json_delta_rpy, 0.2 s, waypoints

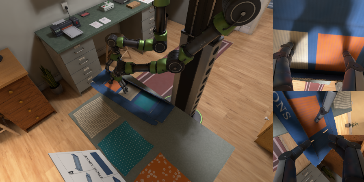R 370 -422 65, 63 12 -77, 77 -18 61, 46, tips 0 -29 145, 12 34 147, -12 34 147. L 413 -286 15, 1 1 -100, 16 -99 -1, 126, tips 0 76 145, 12 -74 147, -12 -74 146. Base. Camera 823 463 950, -39 -51 -77, -74 67 -7

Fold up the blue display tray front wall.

{"right": {"position": {"x": 0.4, "y": -2.1, "z": -0.8}, "rotation": {"roll": 0.3, "pitch": -2.0, "yaw": -0.5}, "grip": 0.35, "thumb": {"thumb_x": 0.0, "thumb_y": 2.0, "thumb_z": 0.0}, "index": {"index_x": 0.0, "index_y": -0.7, "index_z": -0.4}, "middle": {"middle_x": 0.0, "middle_y": -0.7, "middle_z": -0.4}}, "left": {"position": {"x": -5.6, "y": 3.0, "z": -18.6}, "rotation": {"roll": 0.1, "pitch": 0.6, "yaw": -0.5}, "grip": 0.94, "thumb": {"thumb_x": 0.0, "thumb_y": -4.1, "thumb_z": 2.0}, "index": {"index_x": 0.0, "index_y": 11.9, "index_z": 4.4}, "middle": {"middle_x": 0.0, "middle_y": 14.0, "middle_z": 5.0}}, "base": {"forward": 0.1, "left": -0.2, "turn_left": 0.0}}
